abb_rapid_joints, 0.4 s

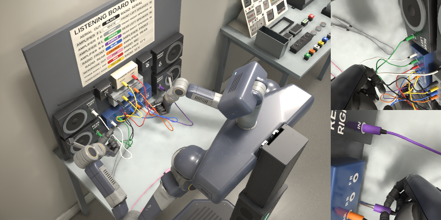R joints 32 36 -59 85 35 -74 143, 576 -73 100, 50 75 -44, -1 -50 -87, 1, tips 18 34 106, 19 56 108, 7 45 62, -10 43 55, -22 42 50. L joints 71 52 -57 95 95 -94 120, 479 226 287, 29 -95 -5, -4 -6 100, 12, tips 18 -28 106, 18 -67 108, 7 -44 74, -10 -40 66, -21 -39 59. Torso joints 571. Base. Camera -272 718 1571, 42 -45 -79, -71 -70 2
T_ROB_R: MoveAbsJ [32.4,36.0,-59.4,84.8,35.4,-73.7,142.8], vmax, fine, tool0;
T_ROB_R: g_MoveTo 1.5;
T_ROB_R: Set_thumb [17.8,34.3,106.2];
T_ROB_R: Set_index [18.7,56.2,108.3];
T_ROB_R: Set_middle [6.6,45.3,62.3];
T_ROB_R: Set_ring [-9.8,43.0,55.3];
T_ROB_R: Set_little [-22.0,42.4,50.4];
T_ROB_L: MoveAbsJ [70.7,52.0,-57.2,94.6,94.7,-93.5,120.5], vmax, fine, tool0;
T_ROB_L: g_MoveTo 12.4;
T_ROB_L: Set_thumb [17.7,-27.7,106.1];
T_ROB_L: Set_index [17.7,-66.7,107.9];
T_ROB_L: Set_middle [6.6,-43.6,74.1];
T_ROB_L: Set_ring [-9.6,-39.9,65.7];
T_ROB_L: Set_little [-21.2,-38.8,59.3];
Set_torso [570.8];
Set_base [0.0,0.0,0.0];

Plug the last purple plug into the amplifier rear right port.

T_ROB_R: MoveAbsJ [31.6,36.7,-59.5,84.3,34.8,-74.5,143.3], vmax, fine, tool0;
T_ROB_R: g_MoveTo 0.0;
T_ROB_R: Set_thumb [18.8,43.3,102.2];
T_ROB_R: Set_index [20.3,46.4,102.5];
T_ROB_R: Set_middle [6.6,44.5,62.9];
T_ROB_R: Set_ring [-10.0,43.0,55.3];
T_ROB_R: Set_little [-21.4,41.6,50.8];
T_ROB_L: g_MoveTo 12.1;
T_ROB_L: Set_thumb [17.6,-28.1,106.0];
T_ROB_L: Set_index [18.0,-66.8,107.1];
T_ROB_L: Set_middle [6.7,-43.6,74.2];
T_ROB_L: Set_ring [-9.6,-39.8,65.6];
T_ROB_L: Set_little [-21.0,-38.7,59.3];
Set_base [0.2,0.0,0.0];
